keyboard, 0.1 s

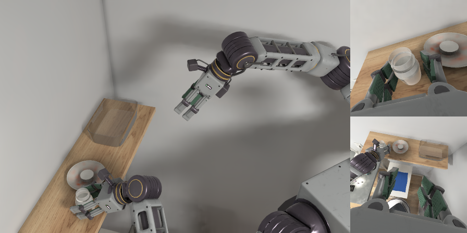R 33 763 895, -54 84 8, 32 12 94, 60. L -278 1018 747, -82 53 20, 24 1 97, 66. Camera 1054, 0 67 74, 100 0 0

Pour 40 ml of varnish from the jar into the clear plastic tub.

L> x40
